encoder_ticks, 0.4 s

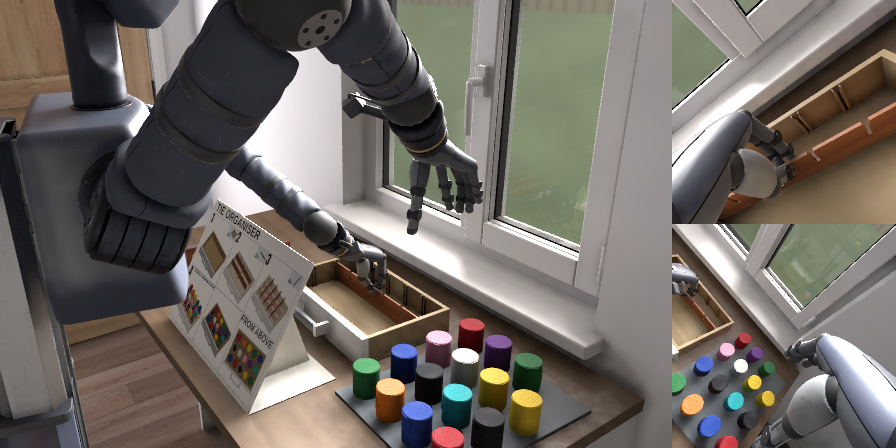R joints -26 146 30 120 110 -28 33, 490 -146 407, 0 0 -100, 87 50 0, 96, tips 15 -12 123, 21 106 124, 4 106 125, -13 107 122, -28 104 102. L joints 66 50 -104 94 15 -51 99, 583 273 55, 14 -1 -99, -96 -23 -14, 0, tips 15 -41 123, 24 -52 125, 6 -53 124, -10 -43 56, -22 -42 51. Torso joints 754. Camera 47 -913 753, 32 87 -38, 93 -36 -2
1757,3704,2389,3412,3301,1732,2422,96,15,-12,123,21,106,124,4,106,125,-13,107,122,-28,104,102,2796,2612,862,3122,2217,1471,3179,0,15,-41,123,24,-52,125,6,-53,124,-10,-43,56,-22,-42,51,754

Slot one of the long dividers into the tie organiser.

1758,3704,2389,3412,3301,1732,2422,96,15,-12,123,21,106,124,4,106,125,-13,107,122,-28,104,102,2800,2617,863,3129,2224,1467,3172,0,22,-77,102,17,-29,112,4,-34,112,-11,-44,55,-22,-42,51,754
